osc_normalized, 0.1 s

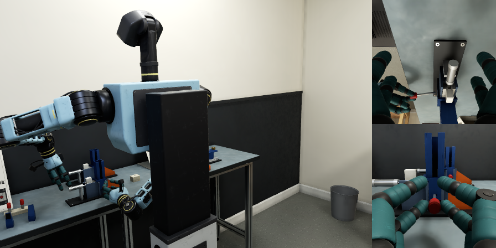R 403 40 81, 98 0 21, 0 -100 0, 11, tips 19 -15 129, 19 12 128, -19 15 131, -19 -15 131. L 478 232 130, 0 -26 -97, 100 0 0, 104, tips 19 60 131, 19 -60 131, -19 -60 131, -19 60 131. Base. Camera -825 547 579, 77 -62 -17, -63 -78 -4

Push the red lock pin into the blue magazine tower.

[-0.001, -0.002, -0.002, 0.000, 0.000, 0.000, 1.00, 0.000, 0.068, -0.039, 0.000, -0.095, -0.059, 0.000, -0.091, -0.062, 0.000, 0.091, -0.062, 0.000, 0.000, 0.000, 0.000, 0.000, 0.000, -0.86, 0.000, 0.000, 0.000, 0.000, 0.000, 0.000, 0.000, 0.000, 0.000, 0.000, 0.000, 0.000, 0.000, 0.000, 0.000]
